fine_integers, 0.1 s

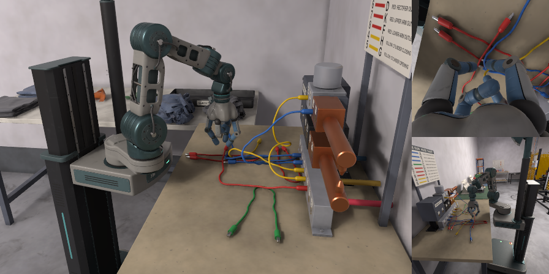R 365 181 86, 0 3 -100, 100 -1 0, 26, tips 0 -22 158, 29 0 157, 0 22 157, 23 0 98. Base. Camera 758 -962 601, -35 86 -38, 93 36 -2
36460,18109,8632,-22193,-21899,-367,2552,0,-2238,15758,2872,0,15749,0,2214,15716,2343,0,9821,0,0,0

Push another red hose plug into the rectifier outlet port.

35661,22895,7801,-20989,-23030,-334,2574,0,-2252,15749,2875,0,15745,0,2193,15712,2348,0,9903,6,0,4
